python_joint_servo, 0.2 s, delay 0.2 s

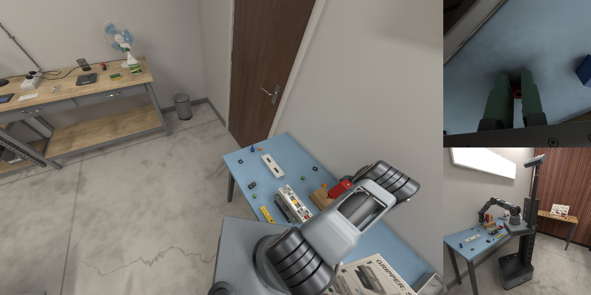R joints 48 68 68 0 44 37, 436 -419 838, 0 0 -100, -100 -7 0, 13. Torso joints 594. Base. Camera 15 178 1617, 63 10 -77, 16 -99 0
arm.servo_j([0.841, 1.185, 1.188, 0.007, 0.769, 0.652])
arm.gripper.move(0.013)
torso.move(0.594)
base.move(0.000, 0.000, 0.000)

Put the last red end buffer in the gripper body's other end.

arm.servo_j([0.840, 1.084, 1.240, 0.006, 0.817, 0.652])
arm.gripper.move(0.000)
